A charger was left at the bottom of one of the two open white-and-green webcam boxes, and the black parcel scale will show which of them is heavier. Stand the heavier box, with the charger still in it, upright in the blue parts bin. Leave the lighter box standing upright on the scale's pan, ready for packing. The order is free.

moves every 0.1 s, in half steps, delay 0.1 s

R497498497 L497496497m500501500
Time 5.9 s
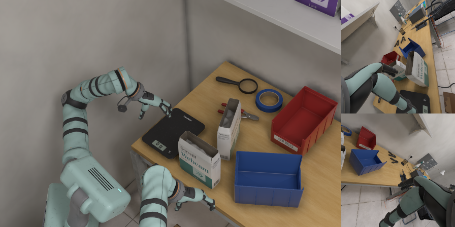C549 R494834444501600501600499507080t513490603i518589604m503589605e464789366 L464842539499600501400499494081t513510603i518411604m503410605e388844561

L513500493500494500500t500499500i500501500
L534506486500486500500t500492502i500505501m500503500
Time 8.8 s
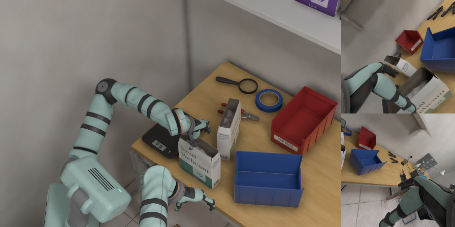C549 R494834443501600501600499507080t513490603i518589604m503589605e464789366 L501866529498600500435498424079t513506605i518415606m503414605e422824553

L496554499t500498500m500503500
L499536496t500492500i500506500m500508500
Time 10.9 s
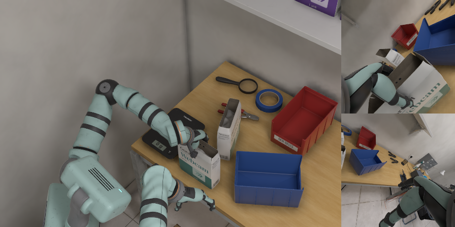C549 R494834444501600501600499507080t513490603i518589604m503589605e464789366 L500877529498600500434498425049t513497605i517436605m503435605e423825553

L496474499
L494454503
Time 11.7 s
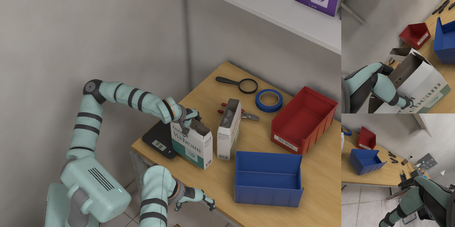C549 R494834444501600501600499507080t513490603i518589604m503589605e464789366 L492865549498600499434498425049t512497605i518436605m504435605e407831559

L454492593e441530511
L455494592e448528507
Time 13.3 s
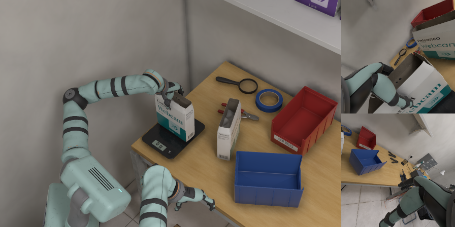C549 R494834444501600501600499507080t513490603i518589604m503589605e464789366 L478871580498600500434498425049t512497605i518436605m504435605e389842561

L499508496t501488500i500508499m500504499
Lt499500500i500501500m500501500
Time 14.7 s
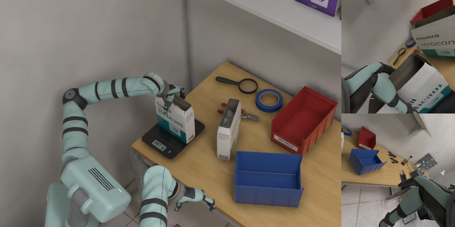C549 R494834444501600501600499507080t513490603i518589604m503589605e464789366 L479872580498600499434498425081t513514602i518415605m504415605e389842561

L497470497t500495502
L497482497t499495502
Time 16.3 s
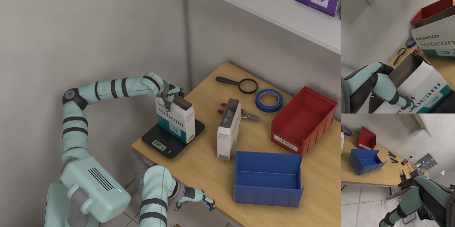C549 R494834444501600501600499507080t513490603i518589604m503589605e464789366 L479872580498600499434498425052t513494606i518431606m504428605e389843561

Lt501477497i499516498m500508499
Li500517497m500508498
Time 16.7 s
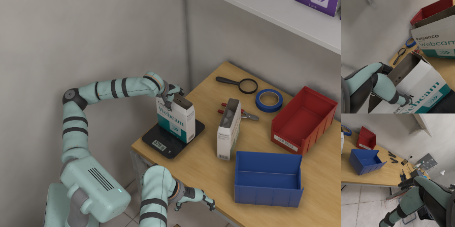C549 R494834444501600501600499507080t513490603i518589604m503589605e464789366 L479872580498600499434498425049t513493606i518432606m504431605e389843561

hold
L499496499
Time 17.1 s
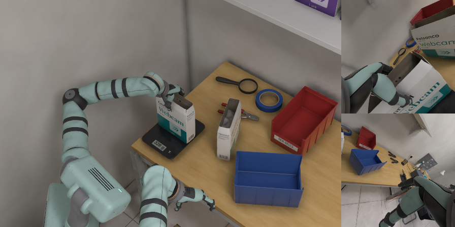C549 R494834444501600501600499507080t513490603i518589604m503589605e464789366 L479872580498600500434498425049t513493605i518432606m504431605e389843561

L497480494
L499464487
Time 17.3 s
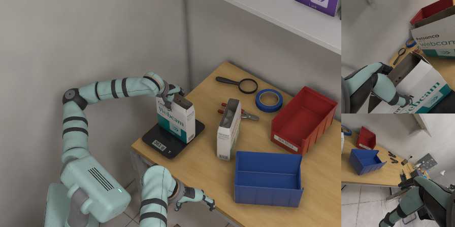C549 R494834444501600501600499507080t513490603i518589604m503589605e464789366 L479871580498600499434498425049t513493605i518432606m504431605e389842561

L503456463
L508456439
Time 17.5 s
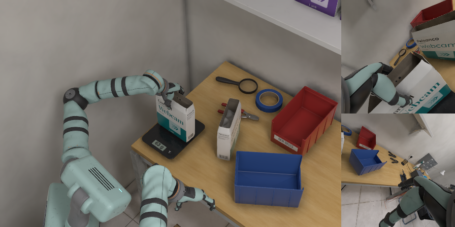C549 R494834444501600501600499507080t513490603i518589604m503589605e464789366 L479867577498600500434498425049t513493605i518432606m504431605e390841561

L513468419
L519484408500498500500
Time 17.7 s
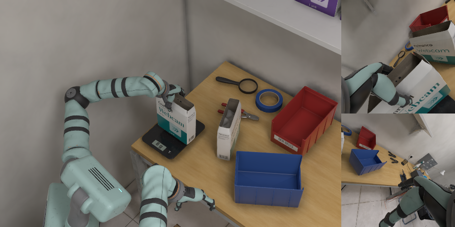C549 R494834444501600501600499507080t513490603i518589604m503589605e464789366 L481864569498600500434498425049t513493605i518432606m504431605e393839561

L526492404
L535494404
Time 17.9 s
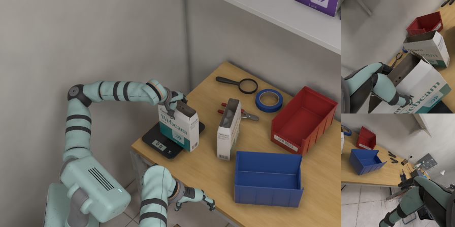C549 R494834444501600501600499507080t513490603i518589604m503589605e464789366 L484864558498600500434499425049t513493605i518432606m504431605e397836560

L540494407
L546494410500498500500
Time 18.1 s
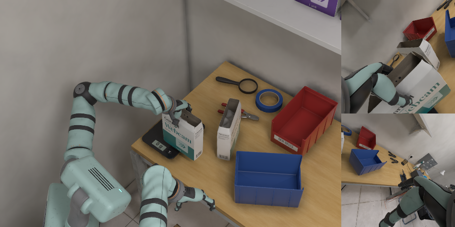C549 R494834444501600501600499507080t513490603i518589604m503589605e464789366 L488864548498600500434499425049t513493605i518432606m504431605e404832559

L550498414
L550506420
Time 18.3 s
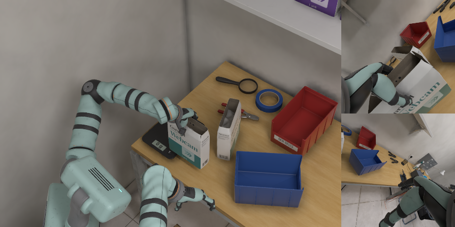C549 R494834444501600501600499507080t513490603i518589604m503589605e464789366 L494864539497600500435499424049t513493605i518432606m504431605e413827557

L540524435
L527538456
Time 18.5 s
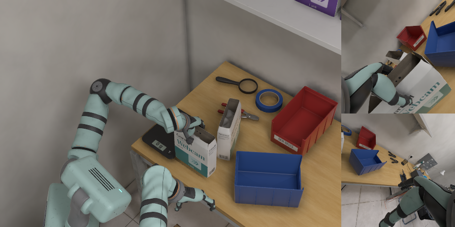C549 R494834443501600501600499507080t513490603i518589604m503589605e464789366 L499868531497600500435498424049t513493605i518432606m504431605e420824554

L514540477
L503532492
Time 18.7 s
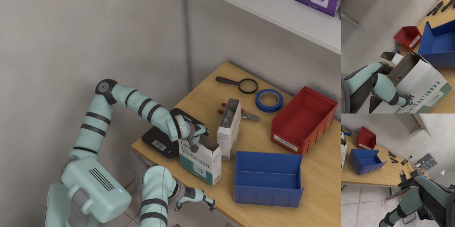C549 R494834443501600501600499507080t513490603i518589604m503589605e464789366 L501873529497600500435498424049t513493605i518432606m504431605e424824552

L497522497
L497512497
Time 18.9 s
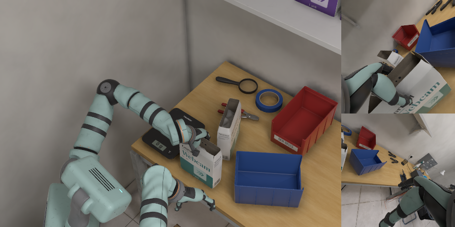C549 R494834444501600501600499507080t513490603i518589604m503589605e464789366 L501876529497600500435498424049t513493605i518432606m504431605e424824552

L499502499
hold
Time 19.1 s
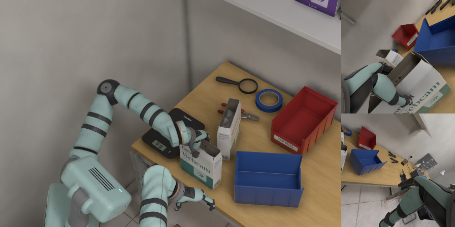C549 R494834444501600501600499507080t513490603i518589604m503589605e464789366 L501877529498600500435499424049t513493605i518432606m504431605e424824552

hold
hold
L497498497t500482498i499512498m500505499
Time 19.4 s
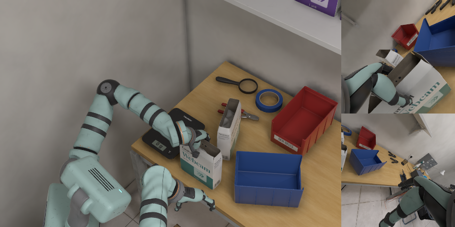C549 R494834443501600501600499507080t513490603i518589604m503589605e464789366 L501877529498600500435498424049t513493605i518432606m504431605e424824552

Lt500494500i500504500m500502500
Lt500501500i500499500m500499500
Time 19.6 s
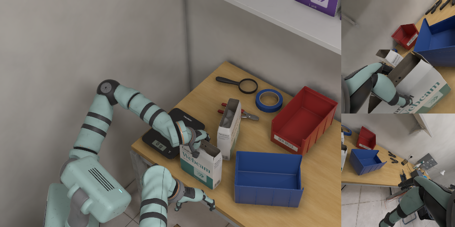C549 R494834444501600501600499507080t513490603i518589604m503589605e464789366 L501877528498600500435499424050t513494605i518432605m504431605e424824552

Lt500501500i500498500m500498500
Lt500501500i500498500m500498500
Lt500501500i500498500m500497500
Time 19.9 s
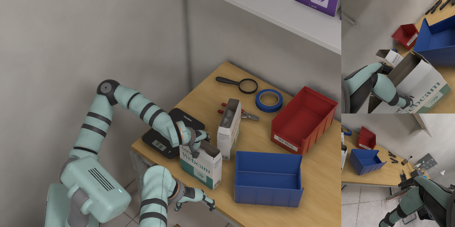C549 R494834444501600501600499507080t513490603i518589604m503589605e464789366 L501877528498600500435498424054t513496605i518430606m504429605e424824552

Lt500505500i500493500m500493500
Lt500513499i500486500m500487500
Lt500515497m500488500
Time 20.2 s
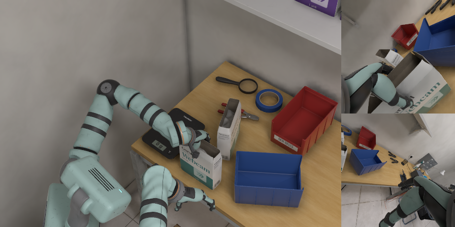C549 R494834444501600501600499507080t513490603i518589604m503589605e464789366 L501877528498600500435498424061t513499605i518426606m504425605e424824552

Lt500513497i500492500
Lt500508497
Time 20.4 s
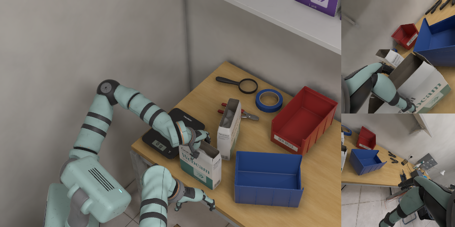C549 R494834444501600501600499507080t513490603i518589604m503589605e464789366 L501877529498600500435498424080t513509603i518416606m504417605e424824552

Lt500501500i500499500
L499492499t500495502
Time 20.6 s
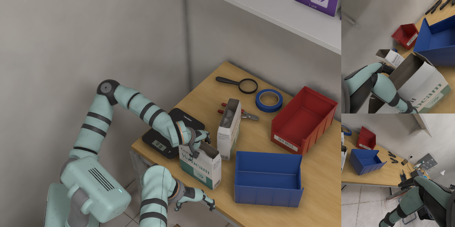C549 R494834444501600501600499507080t513490603i518589604m503589605e464789366 L501877529498600500435498424081t513514602i518415606m504415605e424824552

L499468499t500493503
L499442499
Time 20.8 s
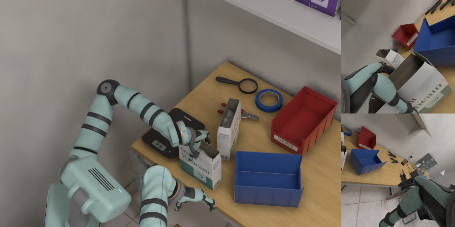C549 R494834444501600501600499507080t513490603i518589604m503589605e464789366 L501876529498600500435498424081t513512603i518415606m504415605e424824552

L501420504500502500500t500496501
L507410510500506500500
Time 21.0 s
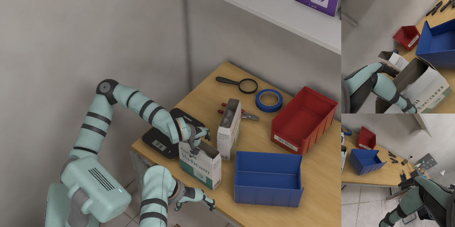C549 R494834444501600501600499507080t513490603i518589604m503589605e464789366 L502869529498600500435498424080t513508604i518415606m504415605e423823552

L518430524500516500500
L528456534500528500500
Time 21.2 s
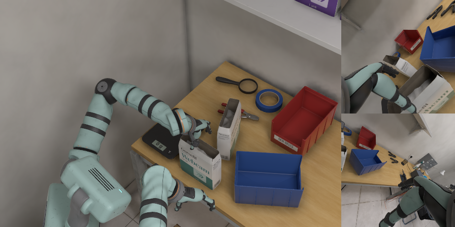C549 R494834443501600501600499507080t513490603i518589604m503589605e464789366 L503860531498600499432498427079t513507604i518415606m504415605e422822552

L531478537500536500500
L529490536501536499500
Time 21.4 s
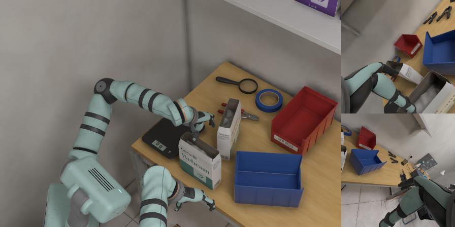C549 R494834444501600501600499507080t513490603i518589604m503589605e464789366 L507856535497600499424497435078t513506605i518415606m504415605e422823552

L527494533501536499500
L525496528501536499500
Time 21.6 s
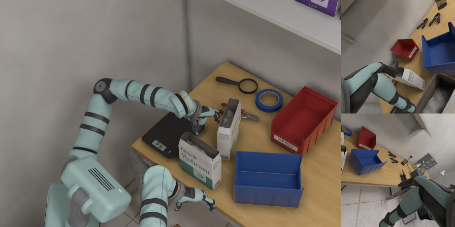C549 R494834444501600501600499507080t513490603i518589604m503589605e464789366 L510856539497600500415497447078t513506604i518415606m504415605e421823553

L524496527500536497500
L524498527500536497500
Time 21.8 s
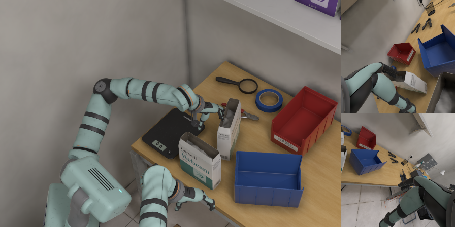C549 R494834444501600501600499507080t513490603i518589604m503589605e464789366 L514856542497600501409498459079t513506604i518415606m504415605e421824553

L522498528501536499500
L521496527500536500500
